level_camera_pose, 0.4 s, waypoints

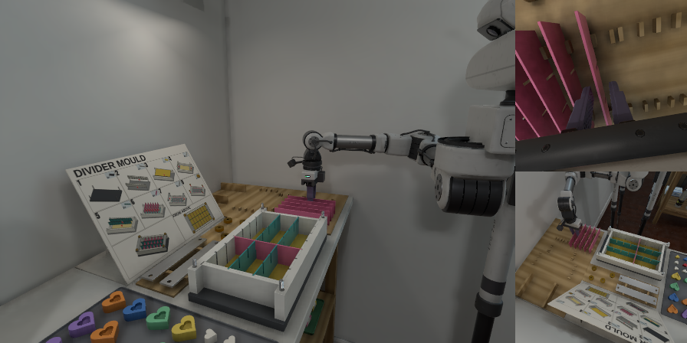R 188 357 980, 0 100 -1, 42 1 91, 23. Base. Camera 397, -1 24 97, 100 3 0
R547589495500600499542501591023 B500500500

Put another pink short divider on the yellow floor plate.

R547592495500600499542501591018
